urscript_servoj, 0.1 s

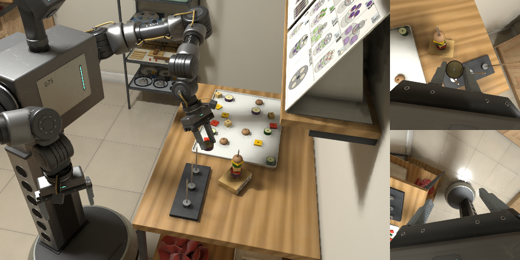R joints 131 47 -119 133 -74 21 -153, 403 -309 224, 0 0 -100, -57 -82 0, 110. L joints 107 32 -108 116 -63 -21 -23, 587 172 175, 53 -14 -84, -25 -97 0, 39. Torso joints 780. Base. Camera 1005 -741 1053, -35 69 -63, 88 48 3
servoj([2.2798, 0.8200, -2.0740, 2.3149, -1.2839, 0.3696, -2.6749]) # right
rq_move(0) # right
servoj([1.8731, 0.5506, -1.8869, 2.0194, -1.1044, -0.3729, -0.3954]) # left
rq_move(164) # left
set_torso([0.780])
set_base([0.000, 0.000, 0.0000])

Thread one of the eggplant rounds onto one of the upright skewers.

servoj([1.9093, 0.3234, -1.8897, 1.9829, -1.2283, -0.3658, -0.0410]) # left
rq_move(255) # left
set_base([0.000, 0.000, 0.0004])
